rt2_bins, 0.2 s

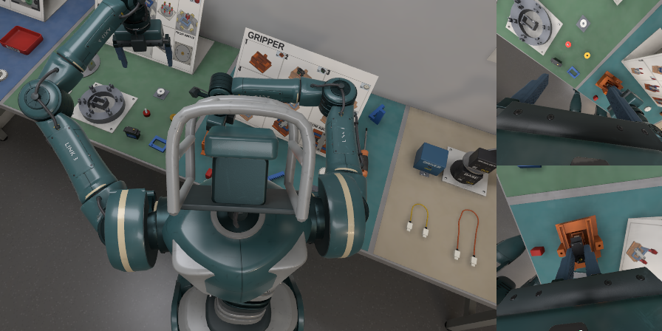R 426 28 87, 2 5 -100, 94 -34 0, 19. L 523 213 292, 0 0 -100, 0 -100 0, 110. Base. Camera -224 28 1040, 48 -7 -87, -8 -100 4

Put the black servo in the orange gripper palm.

0 128 126 123 148 123 127 255 128 128 128 128 128 128 0 128 128 128
